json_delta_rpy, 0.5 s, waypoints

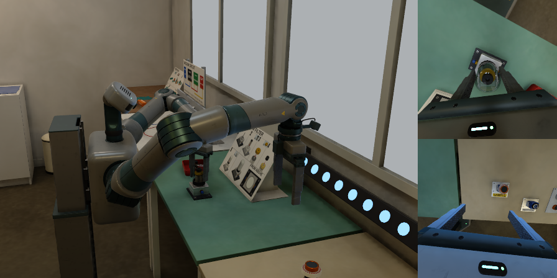R 540 -480 338, 0 0 -100, 0 -100 0, 128. L 430 254 88, -1 0 -100, -60 80 1, 69. Base. Camera 39 -1575 890, 22 92 -31, 97 -23 0

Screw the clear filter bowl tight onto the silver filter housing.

{"right": {"position": {"x": 0.1, "y": -0.3, "z": -0.3}, "rotation": {"roll": -0.1, "pitch": 0.0, "yaw": 0.0}}, "left": {"position": {"x": 0.6, "y": 0.4, "z": 0.6}, "rotation": {"roll": 0.0, "pitch": -0.1, "yaw": 73.3}}, "base": {"forward": 0.1, "left": -0.4, "turn_left": 0.0}}
